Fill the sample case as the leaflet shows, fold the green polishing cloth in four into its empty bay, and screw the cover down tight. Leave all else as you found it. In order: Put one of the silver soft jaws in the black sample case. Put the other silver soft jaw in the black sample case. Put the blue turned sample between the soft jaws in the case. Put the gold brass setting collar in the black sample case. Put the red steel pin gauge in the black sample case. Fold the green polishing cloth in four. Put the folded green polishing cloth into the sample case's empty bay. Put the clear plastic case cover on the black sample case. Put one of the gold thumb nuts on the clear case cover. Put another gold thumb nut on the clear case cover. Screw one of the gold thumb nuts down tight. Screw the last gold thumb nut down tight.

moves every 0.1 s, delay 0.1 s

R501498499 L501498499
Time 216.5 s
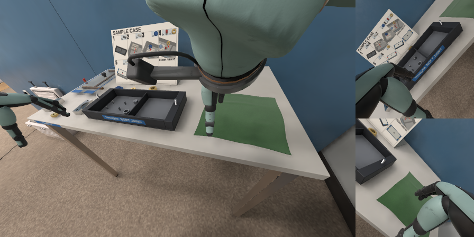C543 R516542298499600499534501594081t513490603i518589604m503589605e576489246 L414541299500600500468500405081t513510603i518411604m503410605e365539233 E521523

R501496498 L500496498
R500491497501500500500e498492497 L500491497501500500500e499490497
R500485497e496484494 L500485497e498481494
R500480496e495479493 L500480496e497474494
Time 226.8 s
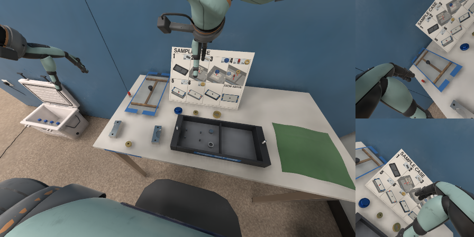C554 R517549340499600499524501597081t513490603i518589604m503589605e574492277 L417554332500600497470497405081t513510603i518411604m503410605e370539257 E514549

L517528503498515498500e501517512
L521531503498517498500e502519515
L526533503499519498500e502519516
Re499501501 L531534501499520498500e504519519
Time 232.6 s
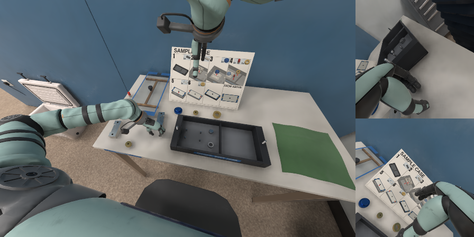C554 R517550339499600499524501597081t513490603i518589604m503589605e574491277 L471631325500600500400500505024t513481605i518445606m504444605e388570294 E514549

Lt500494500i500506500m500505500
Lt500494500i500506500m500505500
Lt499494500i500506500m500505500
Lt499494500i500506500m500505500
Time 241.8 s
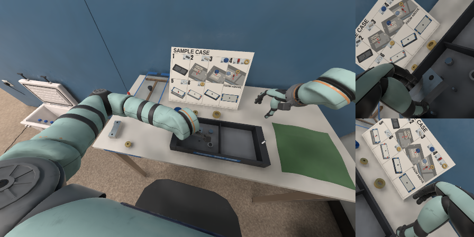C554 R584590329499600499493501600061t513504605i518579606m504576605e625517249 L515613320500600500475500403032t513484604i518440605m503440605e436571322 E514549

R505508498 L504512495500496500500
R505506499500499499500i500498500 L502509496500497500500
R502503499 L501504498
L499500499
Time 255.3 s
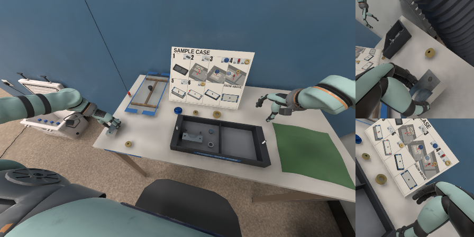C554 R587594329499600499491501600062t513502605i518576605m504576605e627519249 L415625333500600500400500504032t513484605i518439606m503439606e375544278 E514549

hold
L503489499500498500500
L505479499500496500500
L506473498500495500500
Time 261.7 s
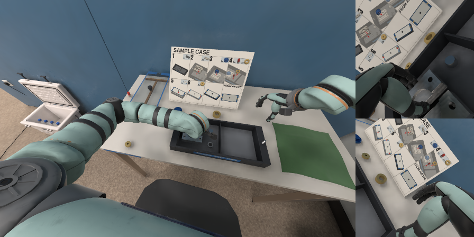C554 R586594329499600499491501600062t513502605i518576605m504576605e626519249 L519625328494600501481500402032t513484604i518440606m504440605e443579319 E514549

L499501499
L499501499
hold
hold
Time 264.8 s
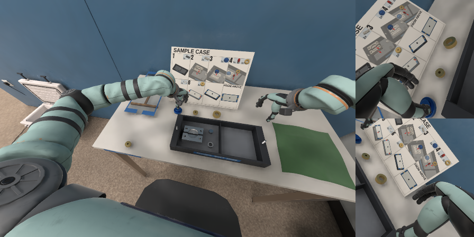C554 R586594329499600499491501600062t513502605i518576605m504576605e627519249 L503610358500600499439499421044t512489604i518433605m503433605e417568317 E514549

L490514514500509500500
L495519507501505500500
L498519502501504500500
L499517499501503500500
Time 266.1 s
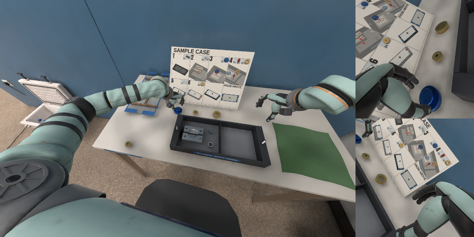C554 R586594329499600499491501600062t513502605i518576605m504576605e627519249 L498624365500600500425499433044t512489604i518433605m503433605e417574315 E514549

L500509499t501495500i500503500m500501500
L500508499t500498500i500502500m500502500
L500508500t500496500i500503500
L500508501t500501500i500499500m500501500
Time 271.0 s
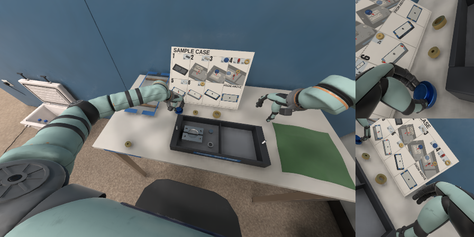C554 R586594329499600499491501600062t513502605i518576605m504576605e627519249 L499629366500600499425499433028t513479604i518437605m504439605e418577314 E514549

L499494499t500496499
L499493499i500504499m500502500
L499492499t500497499
L500492499t500497499m500502500
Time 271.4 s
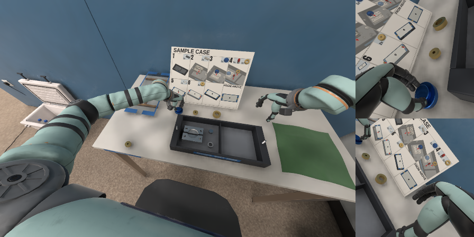C554 R586594329499600499491501600062t513502605i518576605m504576605e627519249 L498628366500600499425499433023t513476604i517440605m504440605e418576314 E514549

L500494499t500497500i500502500
L499494499t500500502i500503501m500503501
L499494499t500500502m500504501
Lt500499501i500504501
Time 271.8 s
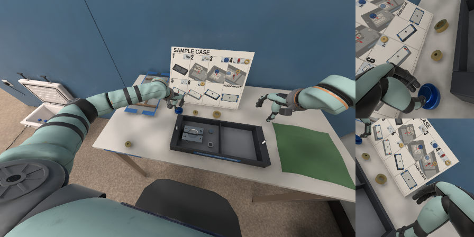C554 R586594329499600499491501600062t513502605i518576605m504576605e627519249 L498625366500600500425499433018t513473604i517443605m504442605e417575315 E514549

Lt500495500i500506500m500505500
Lt500494500i500506500m500506500
L500498499t500495500i500507500m500506500
Lt500495500i500506500m500506500
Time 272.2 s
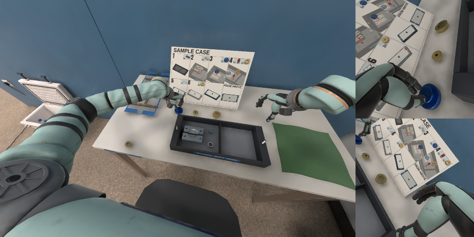C554 R586594329499600499491501600062t513502605i518576605m504576605e627519249 L498625366500600499425499433009t513470605i517449606m504448606e417574315 E514549

Lt500494500i500507500m500506500
Lt500507499i500495499m500495499
Lt500514499i500488499m500488499
Lt500520499i500482499m500486499
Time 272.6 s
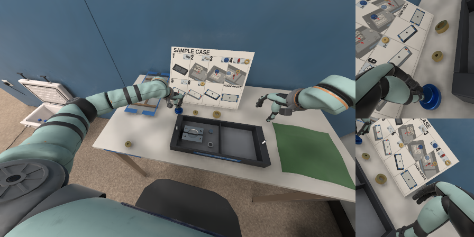C554 R586594329499600499491501600062t513502605i518576605m504576605e627519249 L498625366500600499425499433000t513466605i517454606m504453605e417574315 E514549

Lt500520500i500480500m500482501
Lt500520500i500481500m500482501
Lt500516500i500485500m500483500
hold
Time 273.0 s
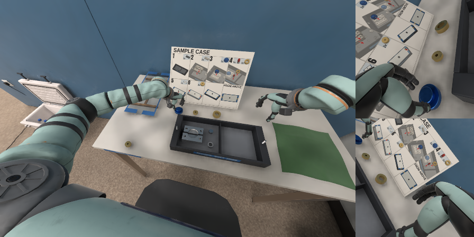C554 R586594329499600499491501600062t513502605i518576605m504576605e627519249 L499625366500600499425499433044t513489605i517432606m504433606e417574315 E514549

hold
hold
hold
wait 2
L499502499
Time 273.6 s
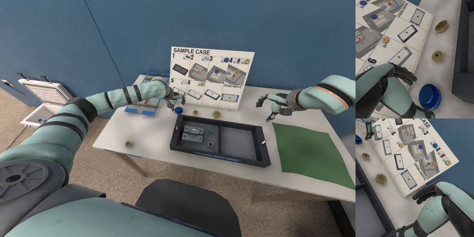C554 R586594329499600499491501600062t513502605i518576605m504576605e627519249 L499625366500600499425499433064t513499604i517423605m504422605e417574315 E514549

L499505499
L500507498
L500507498
L500506499
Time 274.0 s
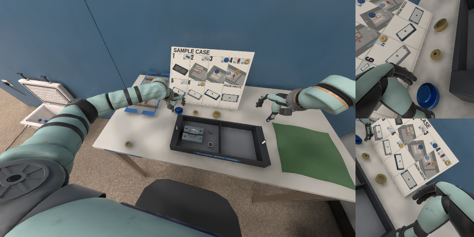C554 R586594329499600499491501600062t513502605i518576605m504576605e627519249 L499627365500600499425499433064t513499604i517423605m504422605e418576315 E514549

L500506499
L500506499
L500505499
L500503499
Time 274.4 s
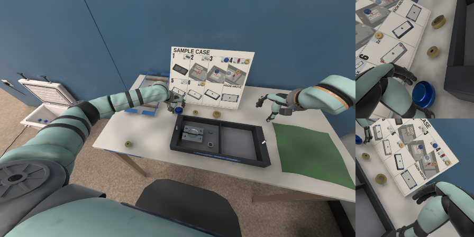C554 R586594329499600499491501600062t513502605i518576605m504576605e627519249 L499630365500600499425499433064t513499604i517423605m504422605e418578314 E514549

L500500499
hold
hold
Lt500494500i500504500m500505500
hold
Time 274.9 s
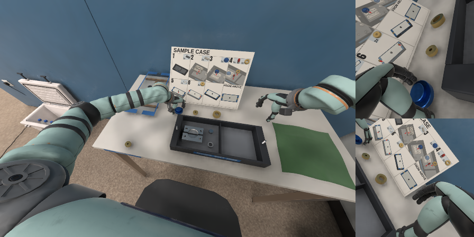C554 R586594329499600499491501600062t513502605i518576605m504576605e627519249 L499632365500600499425499433064t513499604i517423605m504422605e419578314 E514549

Li500504500m500505500
Lt500495500i500504500m500505500
Lt500495500i500504500m500505500
Lt500495500i500505500m500505500
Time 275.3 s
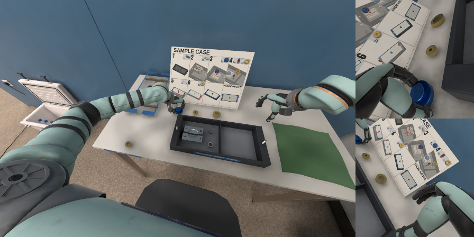C554 R586594329499600499491501600062t513502605i518576605m504576605e627519249 L499632365500600499425499433051t513493604i517428605m504429605e419578314 E514549

Lt500495500i500505500m500505500
Lt500496500i500505500m500505500
Lt499500500i501500500m499500500
Lt500495500i500502500m499500500
Lt500491499i500504499m500501499
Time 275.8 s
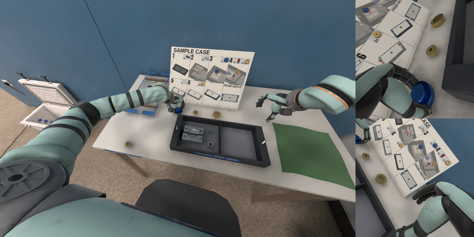C554 R586594329499600499491501600062t513502605i518576605m504576605e627519249 L499632365500600499425499433045t513490605i518432606m503433605e419578314 E514549

Lt501491499
Li500506499m501504499
Lt501492499
Lm500504500
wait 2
Lt500496500i500503500m500502500
Lt499500500i500499500m501500500
Lt500501500m500499500
Lt500501500i500498500m500498500
Lt500502500i500498500m500497500
Lt500503500i500497500m500497500
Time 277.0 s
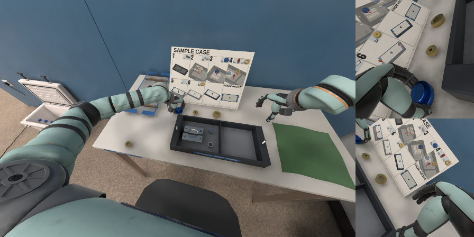C554 R586594329499600499491501600062t513502605i518576605m504576605e627519249 L499632365500600499425499433048t513491604i518430605m503431605e419578314 E514549

Lt500505500i500496500m500496500
Lt500504500i500497500
hold
Lm500499500
Lm500499500
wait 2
L499500499
L499501499
L500501499
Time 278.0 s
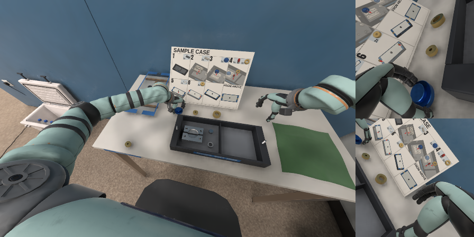C554 R586594329499600499491501600062t513502605i518576605m504576605e627519249 L499632365500600499425499433056t513495604i518427605m503427605e419578314 E514549

hold
hold
hold
Lt500495500i500506500m500505500
hold
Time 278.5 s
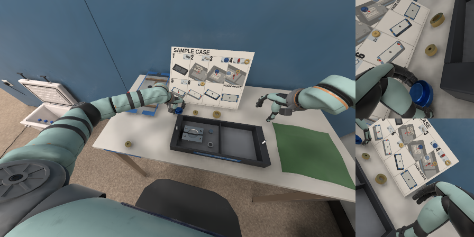C554 R586594329499600499491501600062t513502605i518576605m504576605e627519249 L499632365500600499425499433055t513495604i518427605m503427605e419579314 E514549

Lt500495500i500506500m500505500
Lt500495500i500505500m500505500
Lt500501500i499500500m500505500
Lt500501500m500505500
Lt500496500i500502500m500500499
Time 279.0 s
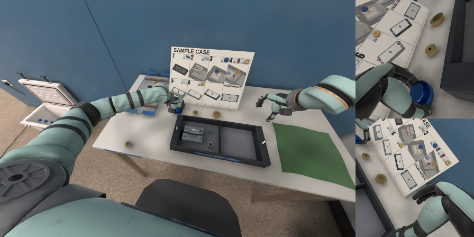C554 R586594329499600499491501600062t513502605i518576605m504576605e627519249 L499632365500600499425499433046t513491605i518432605m503434605e419579314 E514549

Lt500490500i500505500m500500499
Lt500489499i500506499
Li500506500m500502500
Lt501492499m500503500
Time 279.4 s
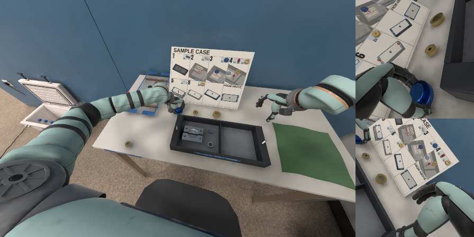C554 R586594329499600499491501600062t513502605i518576605m504576605e627519249 L499632365500600499425499433044t512489605i518433605m503433605e419579314 E514549

L499496499
L499493499
L500491499
L500491499
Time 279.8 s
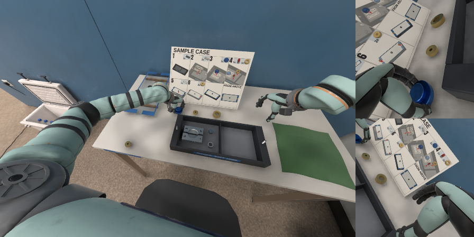C554 R586594329499600499491501600062t513502605i518576605m504576605e627519249 L499631365500600500425499433043t513489604i518433606m503434605e419578314 E514549

L500491500
L500491500
L500493499
hold
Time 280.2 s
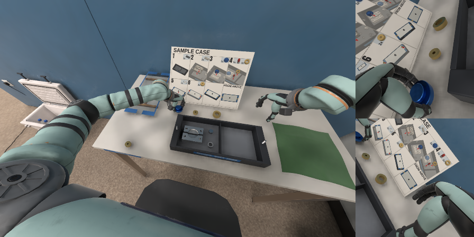C554 R586594329499600499491501600062t513502605i518576605m504576605e627519249 L499628366500600499425499433043t513489604i518433606m503434605e418576315 E514549

L499497499
hold
hold
L500490499
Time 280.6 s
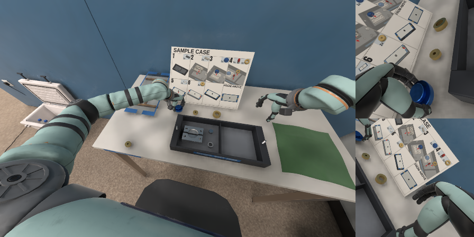C554 R586594329499600499491501600062t513502605i518576605m504576605e627519249 L499627366500600499425499433043t513489604i518433606m503434605e418576315 E514549

L500481499
L499473499500501500500
L500468497
L503470490500500500500
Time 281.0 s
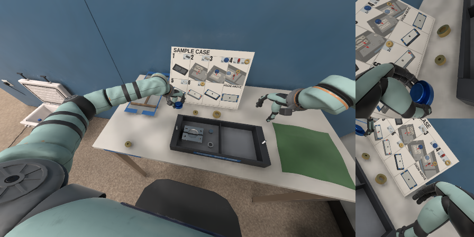C554 R586594329499600499491501600062t513502605i518576605m504576605e627519248 L499619365500600500425500434043t513490604i518433606m503434605e417572316 E514549

L508473482501499500500
L511482475500498500500
L513491469500498500500
L514496466500498500500
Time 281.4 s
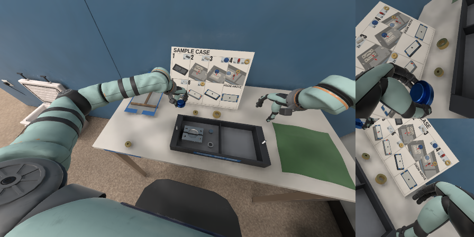C554 R586594329499600499491501600062t513502605i518576605m504576605e627519249 L503610357500600500426500432043t513489604i518433606m503434605e416567317 E514549

L514497464
L514496464499498500500
L515496464
L515497465500498500500
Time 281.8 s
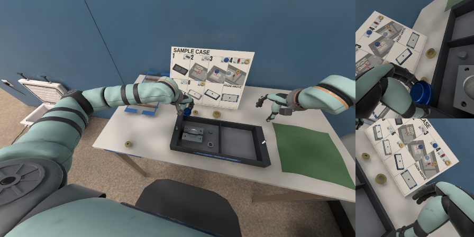C554 R586594329499600499491501600062t513502605i518576605m504576605e627519249 L510609341500600500429500430043t513489604i518433606m503434605e418569318 E514549

L514499468500498500500
L512502471500498500500
L509507474
L506512481
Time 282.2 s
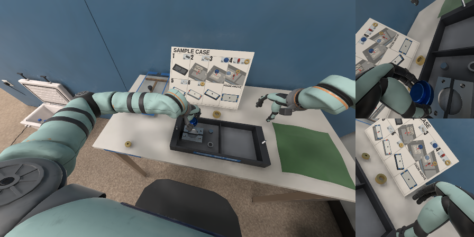C554 R586594329499600499491501600062t513502605i518576605m504576605e626519249 L516610328500600501431501428043t513489604i518433606m503434605e424571319 E514549

L503517487499500500500
L500518493
L498517496
L498514497
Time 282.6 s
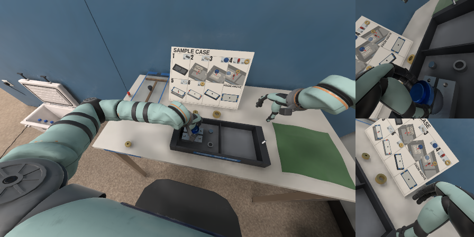C554 R586594329499600499491501600062t513502605i518576605m504576605e626519249 L517618324500600500431500428043t513489604i518433606m503434605e427577317 E514549

L498510497
L498505497
hold
hold
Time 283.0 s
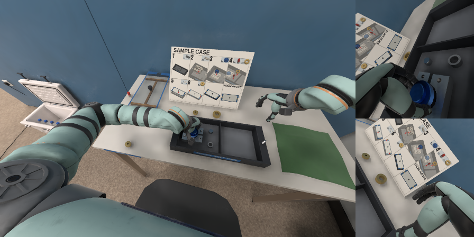C554 R586594329499600499491501600062t513502605i518576605m504576605e626519249 L517622323500600500431500428043t513489604i518433606m503434605e426580316 E514549

hold
L500501500i499506499m501502500
L500503501
L500503501
L500503500
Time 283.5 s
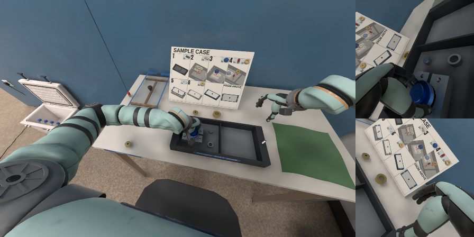C554 R586594329499600499491501600062t513502605i518576605m504576605e626519249 L517623323500600500431500428043t513490604i518433605m504434605e426581315 E514549

hold
hold
hold
L499500499
L499501499
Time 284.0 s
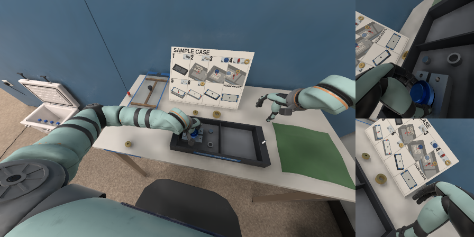C554 R586594329499600499491501600062t513502605i518576605m504576605e626519249 L517624323500600500431500428043t513490604i518433605m504434605e426582315 E514549

L499501499
hold
L499501499500500500500
hold
hold
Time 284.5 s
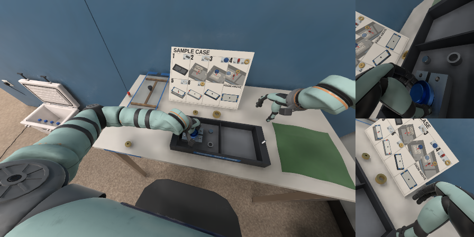C554 R586594329499600499491501600062t513502605i518576605m504576605e626519249 L517625323500600500431500428043t513490604i518433605m504434605e426582315 E514549

Lt501496500i500503500m500501500
Lt500501500i500501500m500501500
Li500499500m500499500
Lt500502500i500498500m500498500
Lt500502500i500497500m500497500
Lt500503500i500496500m500496500
